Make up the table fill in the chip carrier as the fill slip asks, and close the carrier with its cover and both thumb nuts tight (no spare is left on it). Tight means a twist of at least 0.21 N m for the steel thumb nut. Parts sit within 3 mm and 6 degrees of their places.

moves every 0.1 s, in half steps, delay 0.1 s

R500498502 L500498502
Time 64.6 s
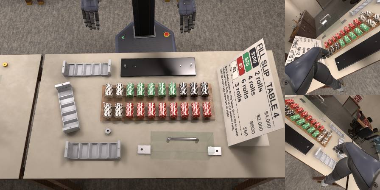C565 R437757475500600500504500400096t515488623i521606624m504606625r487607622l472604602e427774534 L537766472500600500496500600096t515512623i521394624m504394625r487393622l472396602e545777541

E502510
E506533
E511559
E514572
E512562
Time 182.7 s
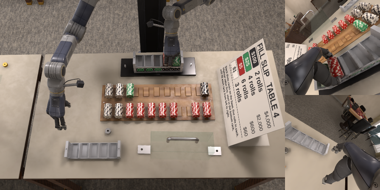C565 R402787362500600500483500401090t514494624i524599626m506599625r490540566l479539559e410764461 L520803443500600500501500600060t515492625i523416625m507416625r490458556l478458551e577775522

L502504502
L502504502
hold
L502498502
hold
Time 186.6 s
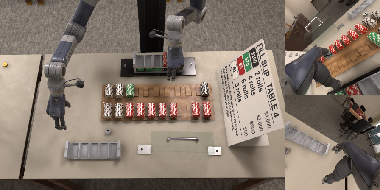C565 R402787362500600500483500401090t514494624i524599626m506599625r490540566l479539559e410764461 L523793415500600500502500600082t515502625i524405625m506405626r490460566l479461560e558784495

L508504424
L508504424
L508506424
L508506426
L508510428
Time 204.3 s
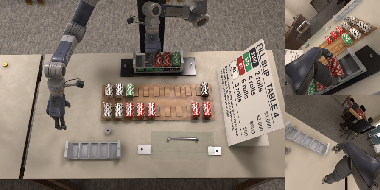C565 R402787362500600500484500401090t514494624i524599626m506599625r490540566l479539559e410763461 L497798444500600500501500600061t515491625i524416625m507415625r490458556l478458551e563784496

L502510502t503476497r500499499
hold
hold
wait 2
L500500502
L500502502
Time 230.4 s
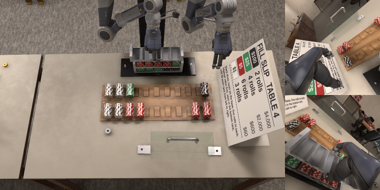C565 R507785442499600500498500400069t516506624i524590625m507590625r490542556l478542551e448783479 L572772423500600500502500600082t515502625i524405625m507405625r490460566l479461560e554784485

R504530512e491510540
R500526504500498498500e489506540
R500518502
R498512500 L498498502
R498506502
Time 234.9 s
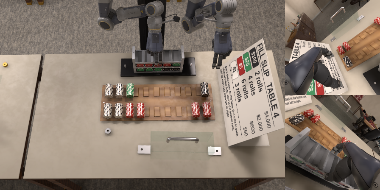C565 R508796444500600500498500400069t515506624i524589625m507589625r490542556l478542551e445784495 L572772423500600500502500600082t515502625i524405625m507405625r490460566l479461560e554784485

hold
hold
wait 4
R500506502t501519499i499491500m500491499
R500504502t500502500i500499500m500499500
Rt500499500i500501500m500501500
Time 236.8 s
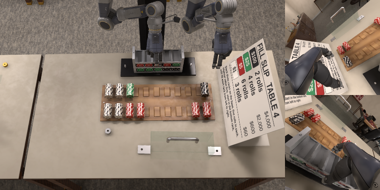C565 R508796444500600500498500400090t515494624i524599625m507600625r490540564l479539558e445784495 L572772423500600500502500600082t515502625i524405625m507405625r490460566l479461560e554783484

R500458502r500500502e500460498 L500458502e500460498
R500450502e500458490 L500450502e502456490
R498448502e500458486 L498448502e502456488
R498454502e500458492 L498452502e502458494
R500460502e498458502 L500458502e500458502
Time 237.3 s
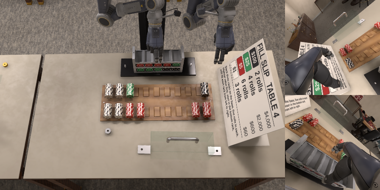C565 R508783444500600500498500400090t515494624i524599625m507600625r490540566l478539559e446772493 L572759423500600500502500600082t515502625i524405625m507405625r490460566l479461560e555772482

R500470504e499458522 L500470504e496460520
hold
L498498504
hold
hold
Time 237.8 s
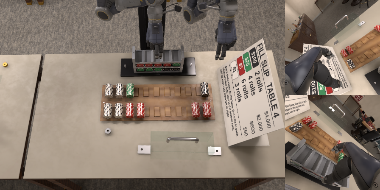C565 R508779444500600500498500400090t515494624i524599625m507600625r490540566l478539559e445767496 L572754423500600500502500600082t515502625i524405625m507405625r490460566l479461560e554767485

hold
R492498500t500504500i500496500m499496500 L496502498
R484498498t500509502i499497501r500500499 L494506494
R474498495t500504500i500498500r500500501 L492512488
R466498489t500509501i500496500m500495500r500500499e504492566 L490516480
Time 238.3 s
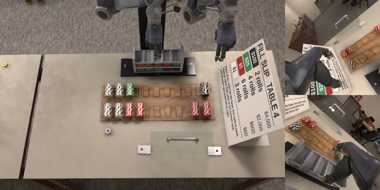C565 R506779443500600500498500400082t515499625i524596626m506596625r490540566l478539559e445767501 L571756422500600500502500600082t515502625i524405625m507405625r490460566l479461560e554767486

R454498485t500517500i500491500m500491500r500500497l501500498e508488576 L485522472
R446498481t500497499i500501499m501500500r499500500l500500501 L483526464
R435500480m500503500r500500501 L481532458
R429498478l500500501 L481536454
R425498476i500502500 L479538455
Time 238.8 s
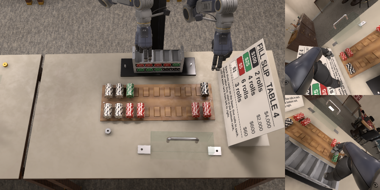C565 R492779438500600500498500400078t515501624i524595625m506594625r490540566l478539560e448762520 L567763412500600500502500600082t515502625i524405625m507405625r490460566l479461560e554767488

R427498474 L477538457
R429502472 L477538455
R429506470 L479540453
R431508466 L481538452
R435512464 L481538454
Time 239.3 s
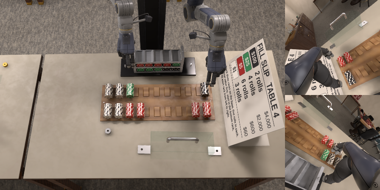C565 R472779429500600500498500400082t515498624i524596625m506595625r490540566l479539559e453761523 L561775398500600500503500600082t515502625i524405625m507405625r490460566l479461560e554767486

R439518459 L479538455
R443522457 L479536455498498500500
R445526455 L479538457
R445528455 L479544459
R447530457 L483548464
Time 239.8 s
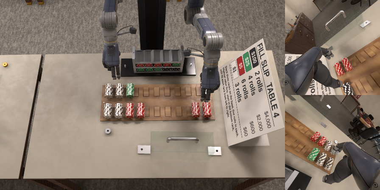C565 R456786417500600500498500400082t515498624i524596625m506595625r490540566l479539559e454764514 L555786385500600500502500600082t515502625i524405625m507405625r490460566l479461560e553766481

R451536459 L485552472
R463548469 L490556480
R473560479 L494560488
R486568490 L498562494
R496570500 L500560500
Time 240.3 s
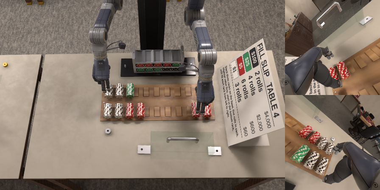C565 R445799408500600500498500400082t515498624i524596625m506595625r490540566l479539559e454765509 L552802379500600500502500600082t515502625i524405625m507405625r490460566l479461560e553766481

R502564504 L502554502
R502554504 L502546504
R500544502 L500536502
R500534502 L500528502
R500522502 L500518502
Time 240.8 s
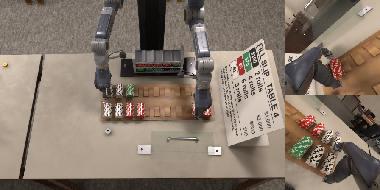C565 R445814408500600500498500400082t515498624i524596625m506595625r490540566l479539559e455765511 L552815378500600500502500600082t515502625i524405625m507405625r490460566l479461560e553767482

R500512502 L500510502
L500504502
R500500502 L500500502
hold
hold
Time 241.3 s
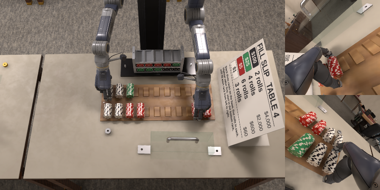C565 R445817408500600500498500400082t515498624i524596625m506595625r490540566l479539559e455765511 L552817378500600500502500600082t515502625i524405625m507405625r490460566l479461560e553767482

Lt500496500i500505500m500505500
hold
Lt500496500i500505500
Lt500496500i500505500m500505500
Lt500496500i500505500m500505500
Lt500496500i500505500m500505500
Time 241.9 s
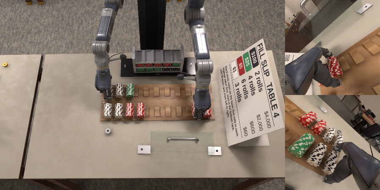C565 R445817408500600500498500400082t515498624i524596625m506595625r490540566l479539559e455765511 L552817378500600500502500600068t515495625i524412625m507412626r490460566l479461560e553767482

Lt500496500i500499500m500505500
Lt500496500i500498500m500505500
Lt500501500i500501500m500501500
Lt500492500i499506500m499504499r500500499l500500499
Lt501483499i499511500m499509498r500500497l500500497
Lt501476498i499512500m499512498l501500497
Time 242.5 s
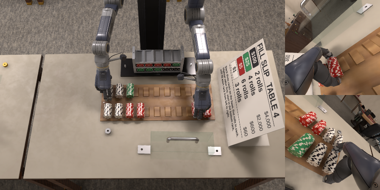C565 R445817408500600500498500400082t515498624i524596625m506595625r490540566l479539559e455765511 L552817378500600500502500600062t515492625i523415625m506415625r490460565l479461559e553767482

Lm500511498r500500497
Lt501476497i499513499m500513498r500500497l501499497
hold
Lr500500497
Lr500499497l500500498
L500494502
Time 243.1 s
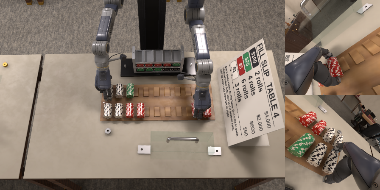C565 R445817408500600500498500400082t515498624i524596625m506595625r490540566l479539559e455765511 L552817378500600500502500600061t515492625i523416626m506416625r490460560l479460554e553767482

L500486502r500499498l500500498
L500474500
L500462500
L500450500m500512498r500499499l500499499
L500438502
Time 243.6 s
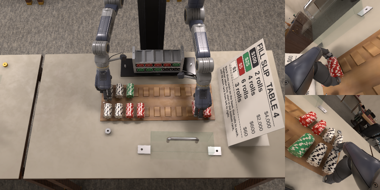C565 R445817408500600500498500400082t515498624i524596625m506595625r490540566l479539559e455765511 L552811378500600500502500600061t515492625i523416626m506416625r490459557l479460552e553766482

L500430502
L500424502r499499499l500499499
L500420502502500498500
L498418502
L494420510
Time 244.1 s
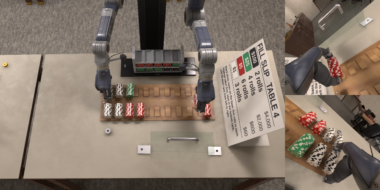C565 R445817408500600500498500400082t515498624i524596625m506595625r490540566l479539559e455765511 L552791378501600500502500600061t515492625i523416626m506416625r490458556l478458551e553766477

L491426526
L487442546
L482466564
L476486575
L474496579
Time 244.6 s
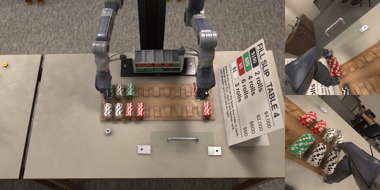C565 R445817408500600500498500400082t515498624i524596625m506595625r490540566l479539559e455765511 L549777389501600500502500600060t515492625i523416626m506416625r489458556l478458551e553767483

L476498579
L476498577
L476498577
L474498579
L474498579
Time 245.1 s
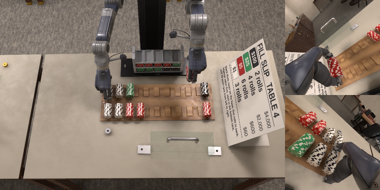C565 R445817408500600500498500400082t515498624i524596625m506595625r490540566l479539559e455765511 L542776411501600500502500600060t515492625i523416626m506416625r489458556l478458551e558766503

L474498577
L476498577
L476498577
L476502577
L476506577
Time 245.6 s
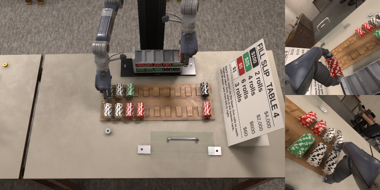C565 R445817408500600500498500400082t515498624i524596625m506595625r490540566l479539559e455765511 L535776432501600500502500600060t515492625i523416626m506416625r489458556l478458551e567759523

L482518562
L489536536e533466541
L494546516e521476525
L498542506e510486516
L498530502
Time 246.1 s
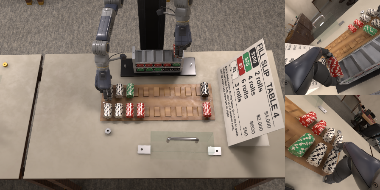C565 R445817408500600500498500400082t515498624i524596625m506595625r490540566l479539559e455765511 L532785443501600500502500600060t515492625i523416626m506416625r489458556l478458551e574751534

L500518502
L500508502
L500502502
hold
hold
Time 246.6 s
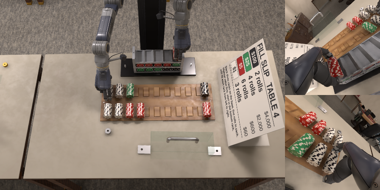C565 R445817408500600500498500400082t515498624i524596625m506595625r490540566l479539559e455765511 L532789443501600500502500600060t515492625i523416626m506416625r489458556l478458551e574750534

L500500502
L500502502
L500504502
hold
L500502502
L500504502
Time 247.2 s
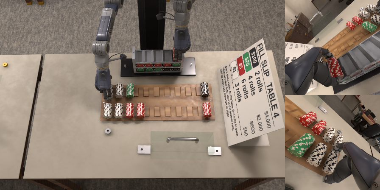C565 R445817408500600500498500400082t515498624i524596625m506595625r490540566l479539559e455765511 L532790443501600500502500600060t515492625i523416626m506416625r489458556l478458551e575750534

L500504502
L500502500
L500502500
L500504502
L500504502
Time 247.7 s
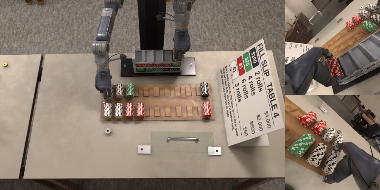C565 R445817408500600500498500400082t515498624i524596625m506595625r490540566l479539559e455765511 L532791443501600500502500600060t515492625i523416626m506416625r489458556l478458551e575750535

L500504502
L500504500
L500504502
hold
L500498502
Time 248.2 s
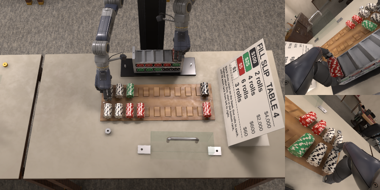C565 R445817408500600500498500400082t515498624i524596625m506595625r490540566l479539559e455765511 L532792443501600500502500600060t515492625i523416626m506416625r489458556l478458551e575750535

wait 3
Lt500476497i500511499
hold
L500500502t500485499i500507500m500507499
Lt500498500i499501500m500501500
Lt500501500i499499500m500499500
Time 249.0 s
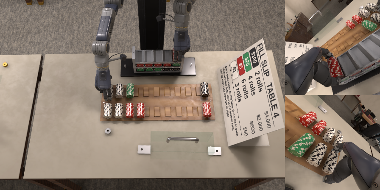C565 R445817408500600500498500400082t515498624i524596625m506595625r490540566l479539559e455765511 L532792443501600500502500600063t514493624i523415626m507415625r489458556l478458551e575750535

Lt500502500i500497500m500498500
Lt500503500i500496500m500497500
Lt500506500i500493500m500493500r500501501l500501501
Lt501508500i500492500m500491500r501503503
Lt501506500r500502506l501502505
Lr500501505l501501503
Li500499500l501501503
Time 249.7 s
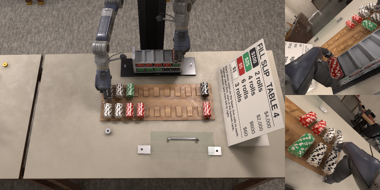C565 R445817408500600500498500400082t515498624i524596625m506595625r490540566l479539559e455765511 L532792443501600500502500600081t515502624i524406626m507405625r490460560l478460554e575750535

Lr500500502l500501504
Lr500500502
Lr500500502l500500504
Lr500500502
Lr500500502
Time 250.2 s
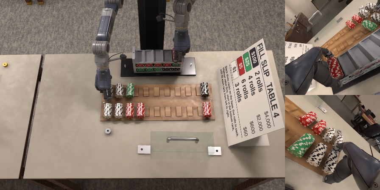C565 R445817408500600500498500400082t515498624i524596625m506595625r490540566l479539559e455765511 L532792443501600500502500600082t515502624i524405626m507405625r490460564l478461559e575750535

L500496502r500500502
L500490502
L500480502
L500468502
L502458498
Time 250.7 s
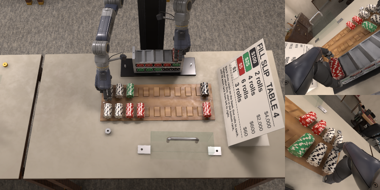C565 R445817408500600500498500400082t515498624i524596625m506595625r490540566l479539559e455765511 L532788443501600500502500600082t515502624i524405626m507405625r490460566l478461560e574750534

L506452488
L513458474
L525478451
L534496435
L538504431
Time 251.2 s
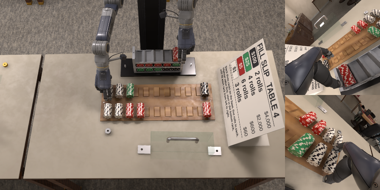C565 R445817408500600500498500400082t515498624i524596625m506595625r490540566l479539559e455765511 L537780433501600500502500600082t515502624i524405626m507405625r490460566l478461560e567758525

L538506431
L538506431
L538506433
L538504433
L538504431
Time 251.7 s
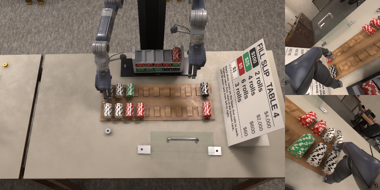C565 R445817408500600500498500400082t515498624i524596625m506595625r490540566l479539559e455765511 L547782413501600501502499600082t515502624i524405626m507405625r490460566l478461560e558765507

L538504431498498502500
L538504433
L536504435498500500500
L536504433
L538504433
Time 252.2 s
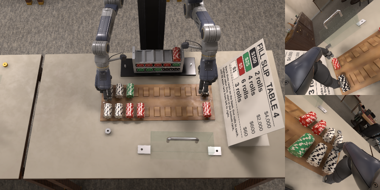C565 R445817408500600500498500400082t515498624i524596625m506595625r490540566l479539559e455765511 L557784394500600500502500600082t515502624i524405626m507405625r490460566l478461560e553767488

L536508433
L537520439
L529538451
L517558474
L508574492
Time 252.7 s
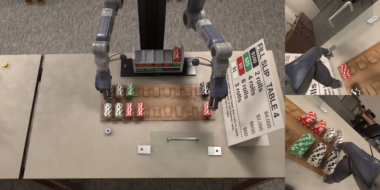C565 R445817408500600500498500400082t515498624i524596625m506595625r490540566l479539559e455765511 L566792378499600500502500600082t515502624i524405626m507405625r490460566l478461560e553765476

L502580502
L498576504
L498568502
L498556502
L500544502
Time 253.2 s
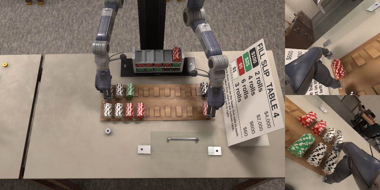C565 R445817408500600500498500400082t515498624i524596625m506595625r490540566l479539559e455765511 L566812378500600500501500600082t515502624i524405626m507405625r490460566l478461560e553766480

L500532502
L500518502
L498510502
hold
hold
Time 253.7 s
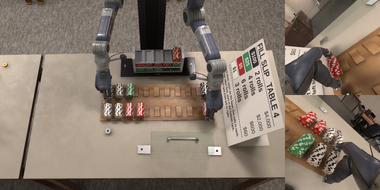C565 R445817408500600500498500400082t515498624i524596625m506595625r490540566l479539559e455765511 L566817378500600500501500600082t515502624i524405626m507405625r490460566l478461560e553766480

L500498502
hold
Lt500495500i500504500m500505500
hold
Li500504500m500505500
Lt500496500i500504500m500505500
Lt500496500i500504500m500505500
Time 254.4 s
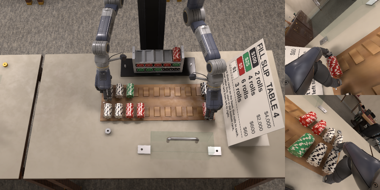C565 R445817408500600500498500400082t515498624i524596625m506595625r490540566l479539559e455765511 L566817378500600500501500600072t515497625i523410626m507411625r490460566l478461560e553766480

Lt500496500i500504500m500505500
Lt500496500i500504500m500499500
L500498502t500496500i500504500
Lt500496500i500504500
Lt500498500i500501500m500503500
Lt500489500i500505500m499508499r500499498l501500498
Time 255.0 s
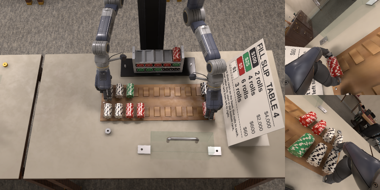C565 R445817408500600500498500400082t515498624i524596625m506595625r490540566l479539559e455765511 L566817378500600500501500600065t516492625i524414626m507412625r490460566l478461560e553766480

Lt501480498i499510499m499512498r500500497
Lt501477497i499512499m500511498l501500497
Lt501476497i499513499m500512498r500500497
Lr500500497l501500497
hold
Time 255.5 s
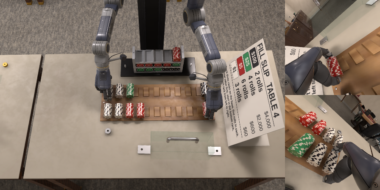C565 R445817408500600500498500400082t515498624i524596625m506595625r490540566l479539559e455765511 L566817378500600500501500600061t515490625i523415625m506415625r490460562l479461556e553766480

Lr500500497l500500498
L500494502l500500498
L500488502
L500478502r500499497l500499498
L500464502
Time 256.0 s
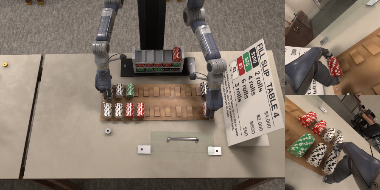C565 R445817408500600500498500400082t515498624i524596625m506595625r490540566l479539559e455765511 L566815378500600500501500600061t515491625i523415625m506415625r490460559l479460553e553766480

L500450502
L498438502r500499499l500499499
L498430502
L500424500
L500420500r500499499l500499499
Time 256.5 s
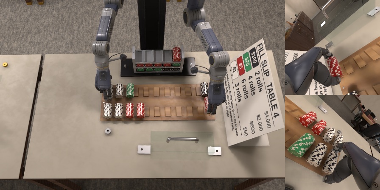C565 R445817408500600500498500400082t515498624i524596625m506595625r490540566l479539559e455765511 L566799378500600500501500600061t515491625i523415625m506415625r490458557l478459552e553766478

L500416502
L496420510
L485426524
L473440541
L461466555
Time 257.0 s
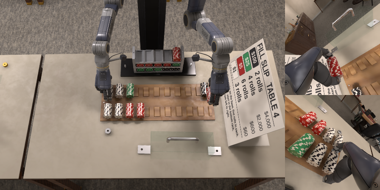C565 R445817408500600500498500400082t515498624i524596625m506595625r490540566l479539559e455765511 L563779383500600499501501600061t515491625i523415625m506415625r490458556l478458551e553765475

L456486565
L452494569
L452498571
L452500569
L454498569
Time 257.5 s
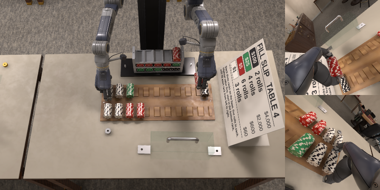C565 R445817408500600500498500400082t515498624i524596625m506595625r490540566l479539559e455765511 L550777401500600499501501600061t515491625i523415625m506415625r490458556l478458551e554767493

L454498567
L454498567
L454498567
L454498569
L452498569
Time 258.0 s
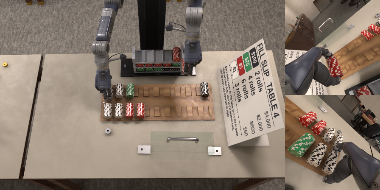C565 R445817408500600500498500400082t515498624i524596625m506595625r490540566l479539559e455765511 L537777420500600499501501600061t515491625i523415625m506415625r490458556l478458551e561764510

L452498567
L452498567e541486527
L452500569
L452502569
L459512559
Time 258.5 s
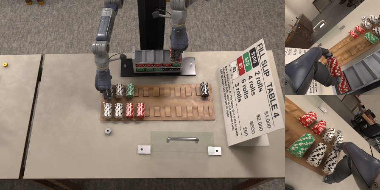C565 R445817408500600500498500400082t515498624i524596625m506595625r490540566l479539559e455765511 L524777438500600499501501600061t515491625i523415625m506415625r490458556l478458551e572760517

L473532539
L486546520
L496544508
L500534504
L500520502
